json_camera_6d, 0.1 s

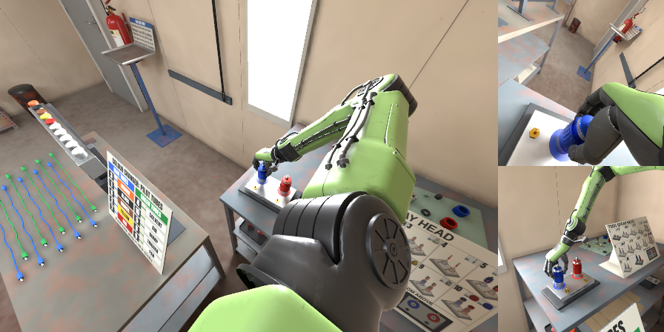R 59 19 832, 1 64 77, -69 -55 47, 37, tips 14 19 124, 24 70 125, 6 71 124, -10 42 56. Base. Head -52 50. Camera 1588, 0 -64 -77
{"arm": {"position": [0.059, 0.019, 0.832], "rotation": [-0.724, 0.533, -0.438, -0.690, -0.550, 0.470], "gripper": 0.037, "thumb": [0.014, 0.019, 0.124], "index": [0.024, 0.070, 0.125], "middle": [0.006, 0.071, 0.124], "ring": [-0.010, 0.042, 0.056]}, "base": [0.000, 0.000, 0.000], "head": [-0.909, 0.873]}

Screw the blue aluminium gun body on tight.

{"arm": {"position": [0.060, 0.021, 0.833], "rotation": [-0.813, 0.459, -0.358, -0.582, -0.619, 0.527], "gripper": 0.022, "thumb": [0.017, 0.035, 0.121], "index": [0.023, 0.064, 0.124], "middle": [0.006, 0.065, 0.123], "ring": [-0.010, 0.042, 0.056]}, "base": [0.000, 0.000, 0.001], "head": [-0.909, 0.873]}
